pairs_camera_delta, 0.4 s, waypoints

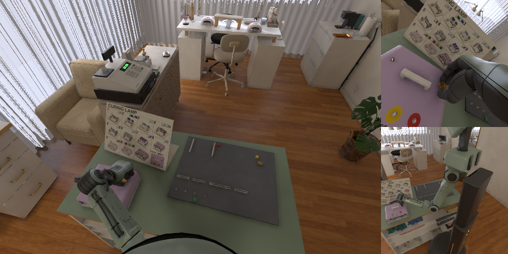R -317 252 885, 2 68 74, 28 -71 64, 24, tips 19 36 148, 30 79 150, 8 79 150, -13 51 68. Base. Camera 921, 0 -70 -72

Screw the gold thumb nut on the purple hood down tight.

position x=+1 y=+0 z=+1 rotation rx=-0.2 ry=-22.2 rz=-22.0 grip=+2 thumb thumb_x=+0 thumb_y=-1 thumb_z=+0 index index_x=+0 index_y=+0 index_z=+0 middle middle_x=+0 middle_y=+0 middle_z=+0 ring ring_x=+0 ring_y=-3 ring_z=+9 | base forward=+0 left=+0 turn_left=+0.0
